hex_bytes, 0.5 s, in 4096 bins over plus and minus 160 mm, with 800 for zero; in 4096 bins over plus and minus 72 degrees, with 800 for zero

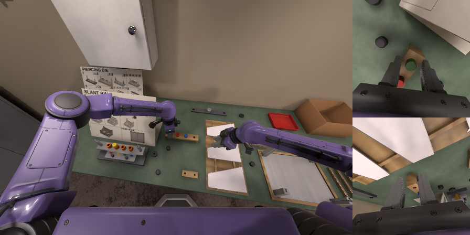R 210 582 287, -42 88 22, -47 0 -88, 30. L -41 618 366, 0 100 0, -21 0 98, 41. Base. Head 0 52. Camera 676, 0 79 62, 100 0 0

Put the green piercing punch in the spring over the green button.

800800800800800800AE98007FF7D6800800800FC4800800800800800
